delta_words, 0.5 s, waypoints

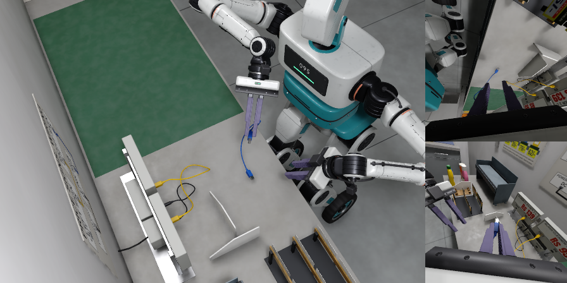R 23 1202 779, -18 64 -75, -98 -11 14, 12. L 156 1329 710, -55 74 38, -56 0 -83, 36. Base. Camera 1522, -7 85 53, 100 8 0

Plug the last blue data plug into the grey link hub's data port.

R left 13 up 188 near 18 tipnear 3 cw 29 tipleft 4 close 12 L left 40 down 26 away 26 tipnear 1 B500500500
